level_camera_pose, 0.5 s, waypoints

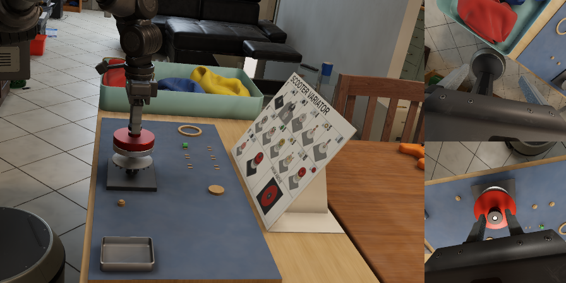R -125 468 1116, 0 100 0, -24 0 97, 42. L -319 299 1624, 0 100 0, 52 0 -85, 110. Base. Camera 623, 5 40 92, 99 -13 0
R469617529500600500476500597042 L420575656500600500552500415110 B500500500

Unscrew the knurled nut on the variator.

R469617529500600500476500597035
